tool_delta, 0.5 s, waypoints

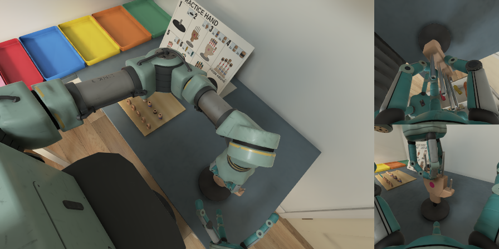R 180 527 32, 16 0 99, 85 50 -14, 142, tips 0 -109 127, 96 55 129, -96 55 129. L 178 525 116, 11 99 -1, 74 -7 67, 18, tips 0 26 147, 5 -11 141, -7 -11 141. Base. Camera 690, 10 88 46, 99 -11 0

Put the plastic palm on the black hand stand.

R500500500500500499500t500500500i500500500m500500500 L499499510500500500486t500476489i490514492m510513491 B500500500
